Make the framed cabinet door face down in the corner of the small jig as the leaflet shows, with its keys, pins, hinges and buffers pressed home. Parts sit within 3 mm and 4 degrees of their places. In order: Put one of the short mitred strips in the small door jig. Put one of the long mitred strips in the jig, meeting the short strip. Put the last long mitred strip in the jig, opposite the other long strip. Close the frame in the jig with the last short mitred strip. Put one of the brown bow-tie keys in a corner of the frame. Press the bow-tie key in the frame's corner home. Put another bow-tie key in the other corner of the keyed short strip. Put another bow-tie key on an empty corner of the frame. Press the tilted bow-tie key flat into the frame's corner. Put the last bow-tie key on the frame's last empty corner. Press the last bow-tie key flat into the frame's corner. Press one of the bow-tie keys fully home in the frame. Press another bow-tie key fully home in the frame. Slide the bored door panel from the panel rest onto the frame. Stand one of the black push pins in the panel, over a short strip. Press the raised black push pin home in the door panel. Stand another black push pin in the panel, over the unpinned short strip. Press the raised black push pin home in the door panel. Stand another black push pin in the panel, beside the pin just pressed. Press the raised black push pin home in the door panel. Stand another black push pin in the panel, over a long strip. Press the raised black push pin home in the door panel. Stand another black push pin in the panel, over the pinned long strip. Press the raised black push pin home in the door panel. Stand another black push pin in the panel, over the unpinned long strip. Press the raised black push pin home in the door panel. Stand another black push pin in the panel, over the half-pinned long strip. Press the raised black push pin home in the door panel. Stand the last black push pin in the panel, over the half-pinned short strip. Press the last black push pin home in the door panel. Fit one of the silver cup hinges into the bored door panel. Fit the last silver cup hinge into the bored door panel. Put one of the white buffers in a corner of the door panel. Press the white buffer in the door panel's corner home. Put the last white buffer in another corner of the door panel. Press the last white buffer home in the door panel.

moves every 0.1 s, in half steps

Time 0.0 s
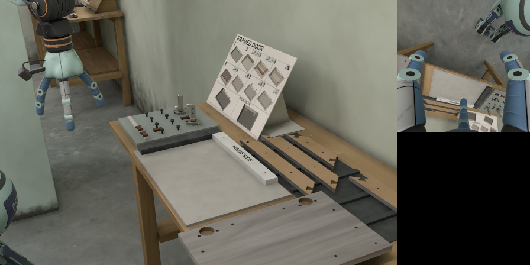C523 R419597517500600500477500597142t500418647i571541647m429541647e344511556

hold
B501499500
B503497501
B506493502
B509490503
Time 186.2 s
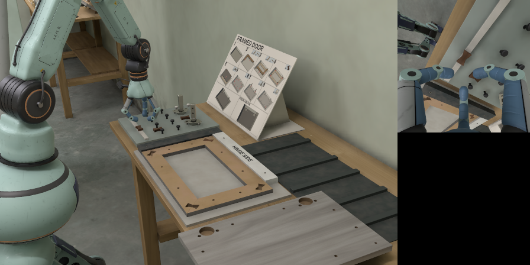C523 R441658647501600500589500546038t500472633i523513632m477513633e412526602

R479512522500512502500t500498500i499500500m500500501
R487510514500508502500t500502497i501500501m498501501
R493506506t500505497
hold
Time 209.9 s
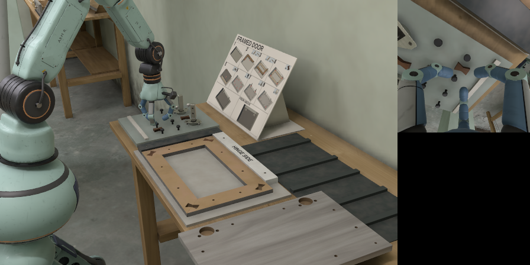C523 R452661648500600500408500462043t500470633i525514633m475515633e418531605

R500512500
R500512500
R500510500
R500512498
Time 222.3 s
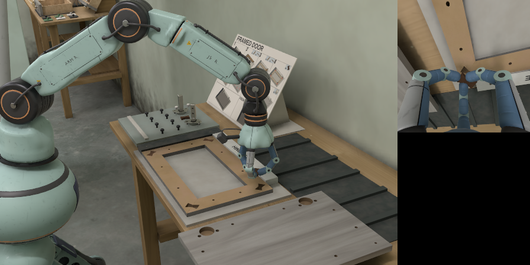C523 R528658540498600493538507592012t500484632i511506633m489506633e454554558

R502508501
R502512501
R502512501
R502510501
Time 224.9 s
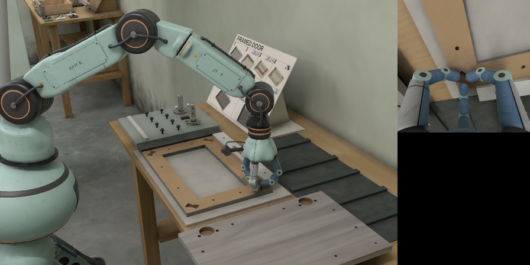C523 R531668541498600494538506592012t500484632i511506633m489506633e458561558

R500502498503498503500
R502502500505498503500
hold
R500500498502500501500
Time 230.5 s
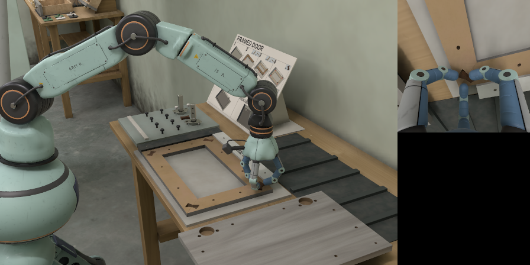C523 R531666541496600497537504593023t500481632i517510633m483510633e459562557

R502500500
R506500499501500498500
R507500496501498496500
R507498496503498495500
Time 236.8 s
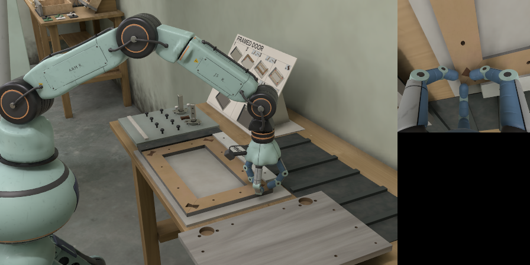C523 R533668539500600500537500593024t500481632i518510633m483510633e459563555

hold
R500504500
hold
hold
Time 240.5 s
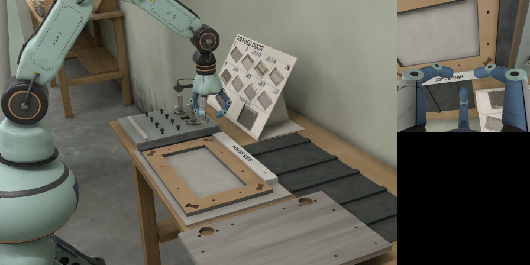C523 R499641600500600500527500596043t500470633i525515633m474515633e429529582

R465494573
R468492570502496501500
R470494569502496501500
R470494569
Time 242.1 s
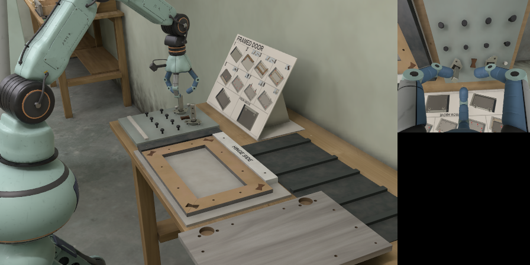C523 R474642665500600500519500598043t500470633i525515633m474515633e423536608

R489508546
R491506531
R495504514
hold
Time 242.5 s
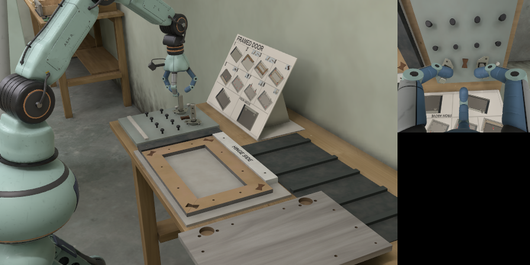C523 R472644670500600499518500598043t500470633i525515633m474515633e423539612

R500500500
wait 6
Rt500499500i501501500m499500500
R500504500
R502508501
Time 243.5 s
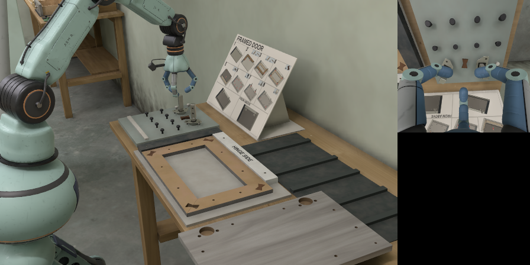C523 R472644670500600500518500598045t500470633i526515633m474515633e423539612

R502512501
R502512501500498500500
R502512500
R502510500
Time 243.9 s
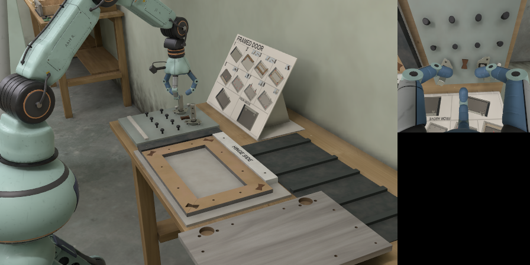C523 R473647670500600500517500598045t500469633i526515633m474515633e424540613

R500512500
R500512500
R500512502
R500512502
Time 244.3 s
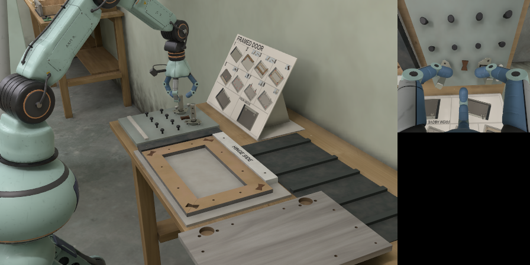C523 R473649671500600500517500598045t500469633i526515633m474515633e425541614

R500510502
R502510500500498500500
R502512500
R502512500
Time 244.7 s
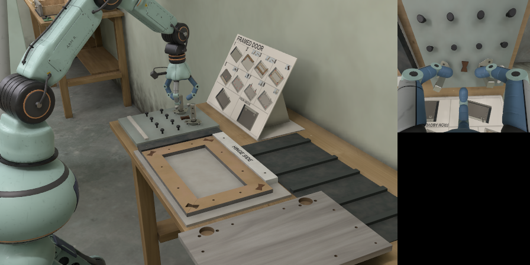C523 R473652671500600500517500599045t500469633i526515633m474515633e426542615

R502510500
R502510501
R500512502
R500512500
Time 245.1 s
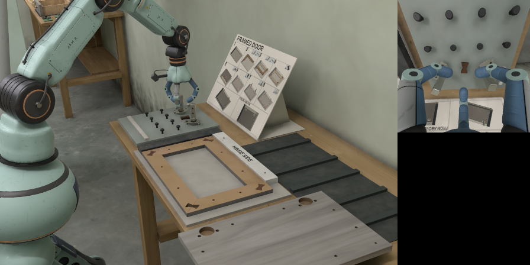C523 R474654671500600500517500599045t500469633i526515633m474515633e426544615

R502512500
R502512500
R500512502500498500500
R500512500
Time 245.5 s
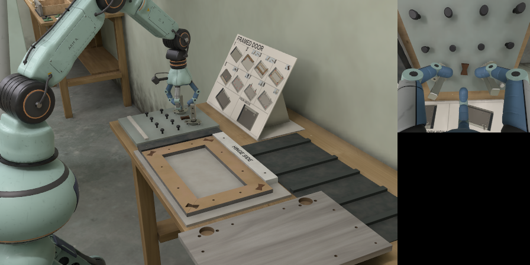C523 R474657671500600500516500599045t500469633i526515633m474515633e427545616

R500510500
R502510500
R502512501
R500512502
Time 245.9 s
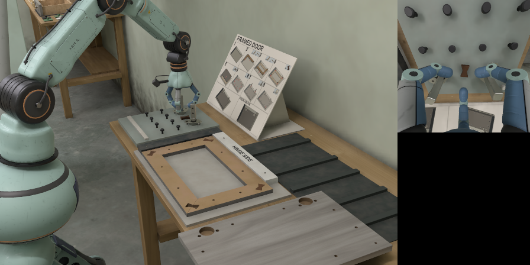C523 R474659671500600500516500599045t500469633i526515633m474515633e428546617

R500512500
R500512500
R500510500500498500500
R500510500
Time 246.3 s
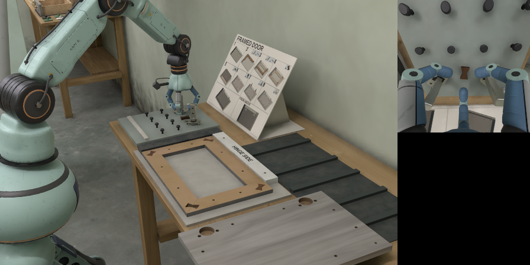C523 R474662671500600500515500599045t500469633i526515633m474515633e429548618

R500512502
R500512502
R500508502
hold
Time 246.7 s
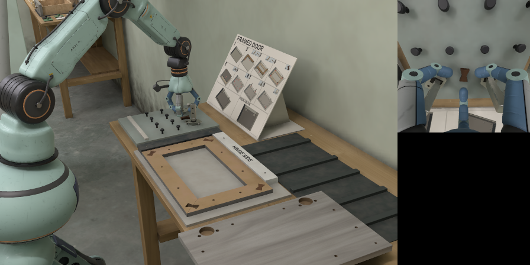C523 R474664671500600500515500599045t500469633i526515633m474515633e429549618

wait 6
R500502500
R500504502
R500508502
R500512502
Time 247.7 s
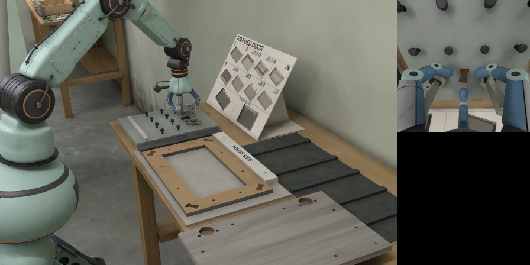C523 R474665672500600500515500599045t500469633i526515633m474515633e429550619

R501512504
R501510504
hold
hold
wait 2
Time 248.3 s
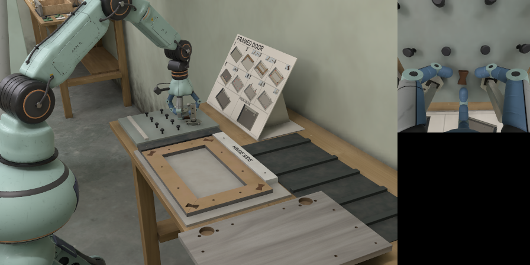C523 R474667672500600500515500599045t500469633i526515633m474515633e430551620

R500502500
R500504500
R500504500
R502504500
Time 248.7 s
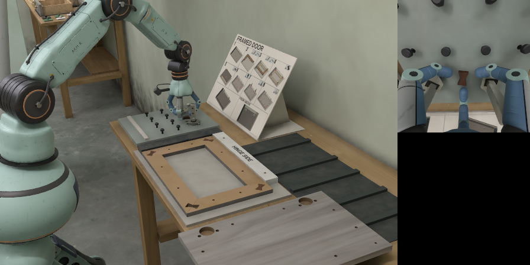C523 R474667672500600500515500599045t500469633i526515633m474515633e430551620

R502504500
R500504500
R500504500
R500504500
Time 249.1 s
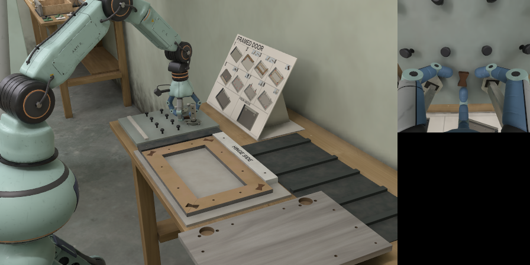C523 R475668672500600500515500599045t500469633i526515633m474515633e430552620

R500504500
R500504500
R500504500
R500504500
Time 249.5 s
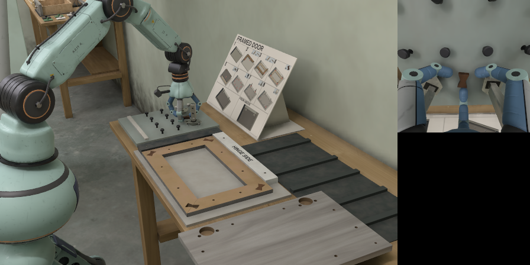C523 R475669672500600500515500599045t500469633i526515633m474515633e431552620

R500506500
R500506500
R500504500
R500500500m500501500
hold
Ri501500500
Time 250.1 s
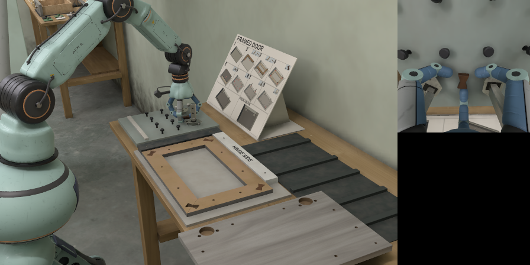C523 R475670672500600500515500599045t500469633i527515633m474515633e431553620

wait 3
Rt500503500i496497500m504497500
hold
Rt500506500i496498500m504497500
Rt500505500i495498500m504497500
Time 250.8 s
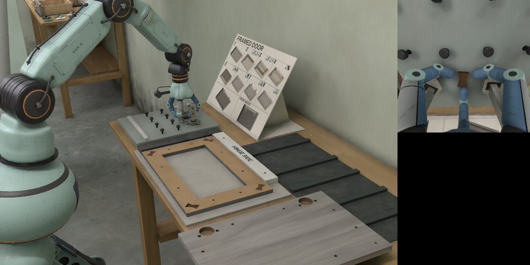C523 R475670672500600500515500599036t500474633i523513633m478513633e431553620

Rt500505500i496498500m505498500
Ri496498500m505498500
Rt500503500i496497500m505498500
Rt500503500i496497500m504497500
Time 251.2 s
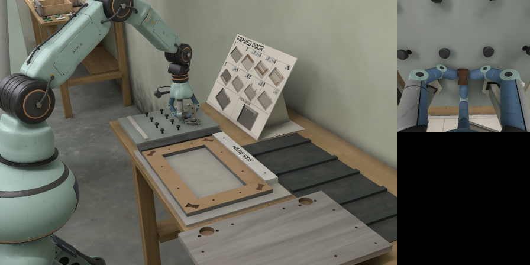C523 R475670672500600500515500599025t500478633i518510633m483510633e431553620

Rt500504500i496497500m504497500
Rt500504500i495498500m504497500
Rt500504500i495498500m505497500
Rt500504500i495498500m505497500
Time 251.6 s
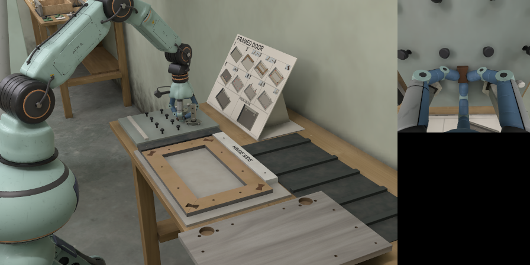C523 R475670672500600500515500599016t500483633i513508633m487507633e431553620

Rt500505500i496497500m505497500
Rt500500499i499499499m501499499
Rt500502498i496498497m504498497
Rt500503497i495497496m505497496
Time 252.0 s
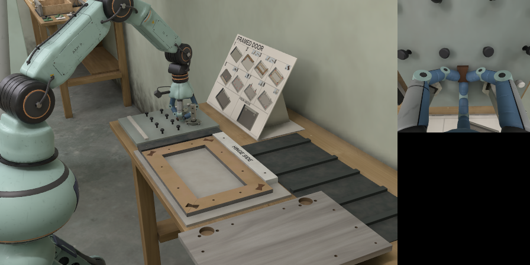C523 R475670672500600500515500599012t500484633i511507633m489506633e431553620

Rm505498496
Rm504498497
hold
hold
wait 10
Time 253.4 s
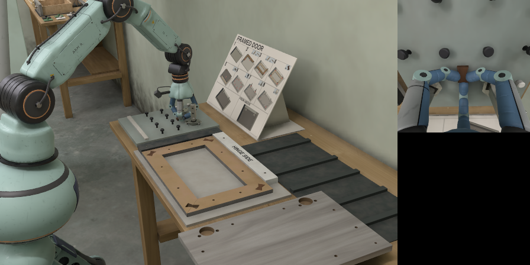C523 R475670672500600500515500599011t500484632i511507633m490506632e431553620

R500496500
R500492500
R500488500
R500486500
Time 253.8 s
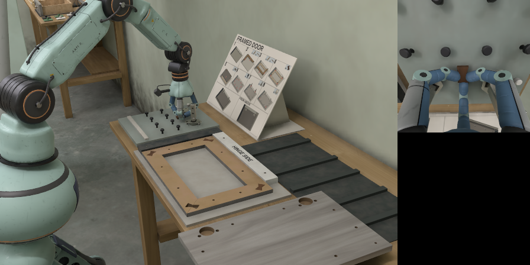C523 R475668672500600500515500599011t500484632i511507633m490506632e430552620

R500484500
R500484500
R500482500
R500482498
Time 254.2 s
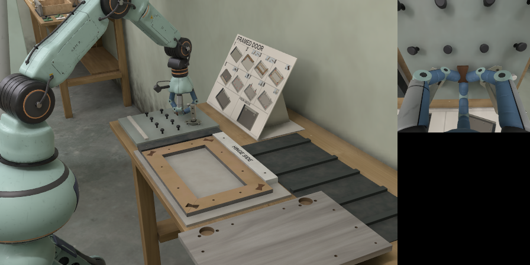C523 R475664672500600500515500599011t500484632i511507633m490506632e430550619

R500484498
R500488500
R500492500
R500494500
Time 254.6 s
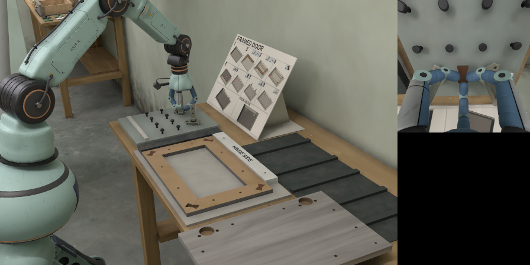C523 R475662672500600500515500599011t500484632i511507633m490506632e429548618

R500496500
hold
hold
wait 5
R484496494i496497496m503498498
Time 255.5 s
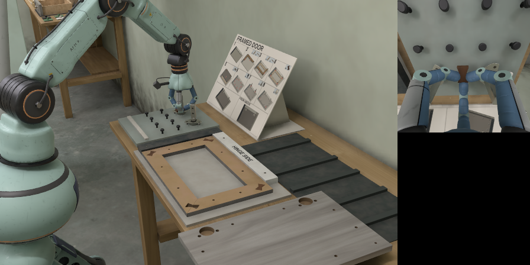C523 R474661672500600500515500599011t500484632i511507633m490506632e429548618

R464490486
R446486474
R439484464
R444484458500502500500
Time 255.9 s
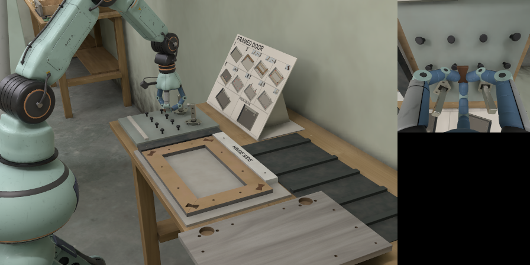C523 R463658666501600500515500599011t500484632i511507632m490505632e423540614

R455486454500504502500
R465488445500506502500
R473490435498508500500
R479488425498510500500
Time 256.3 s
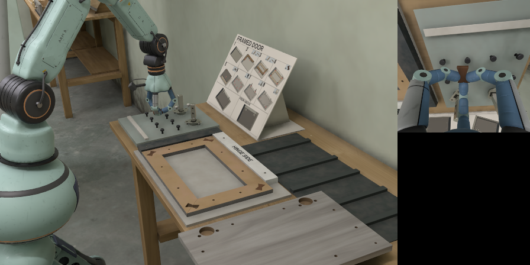C523 R455656653501600500520500598011t500484632i511507632m490505632e418531606

R486488421500510500500
R493490415500508502500
R497492416499508502500
R507496420498510500500
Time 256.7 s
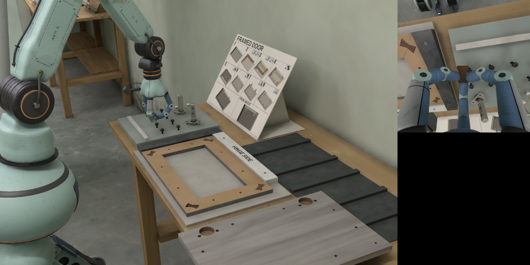C523 R454653634500600501527499596011t500484632i511507632m490505632e415525596

R514500424498510500500
R517500428498510500500
R519500427498512500500
R519500427498512500500
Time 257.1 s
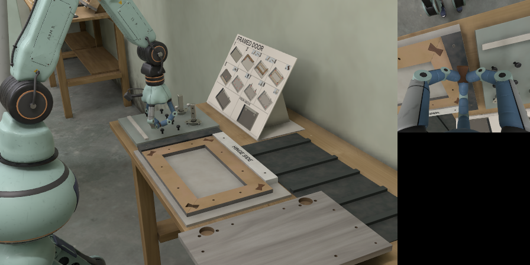C523 R458654618500600500535500594011t500484632i511507632m490505632e414522589

R518502425498512500500
R519502427500512498500
R520502425500510498500
R518500425498510500500
